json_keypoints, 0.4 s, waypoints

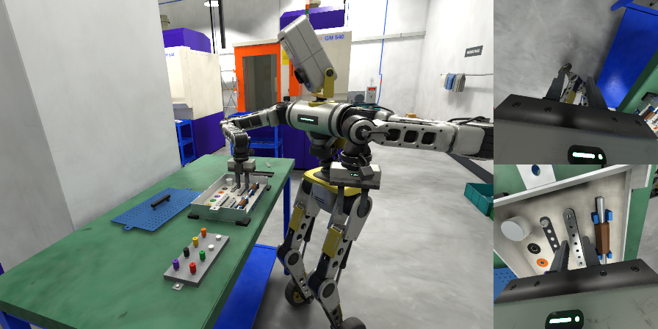R 344 -141 39, 0 0 -100, -68 73 0, 27. L 301 385 147, 0 0 -100, 65 -76 0, 39. Base. Camera 798 775 478, -44 -84 -32, -88 48 -5
{"right": {"points": [344.4, -140.9, 159.3, 360.1, -157.9, 39.2, 328.4, -123.7, 39.3]}, "left": {"points": [300.1, 385.6, 267.0, 319.8, 363.0, 147.1, 281.3, 408.0, 147.0]}, "base": [0.0, 0.0, 0.000]}

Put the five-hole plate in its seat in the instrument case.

{"right": {"points": [343.2, -145.3, 173.0, 358.0, -161.3, 53.0, 328.0, -129.0, 53.0]}, "left": {"points": [300.1, 385.6, 267.2, 319.9, 362.9, 147.3, 281.3, 408.0, 147.1]}}
